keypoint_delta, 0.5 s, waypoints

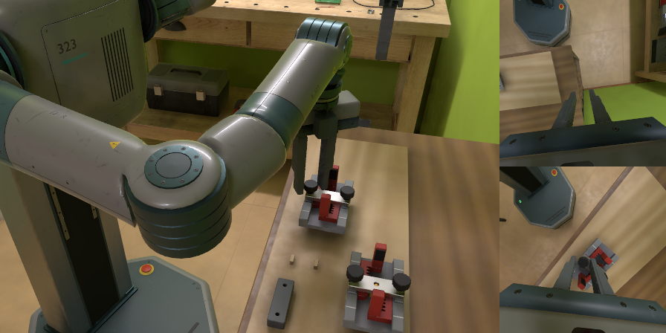R 106 523 665, 0 100 0, 96 0 28, 35. L 297 422 1021, 0 100 0, 25 0 97, 33. Base. Camera 608, 0 59 81, 100 1 0

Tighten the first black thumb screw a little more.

R501495501500500497498500503 L500500498501500503501501503 B500500500
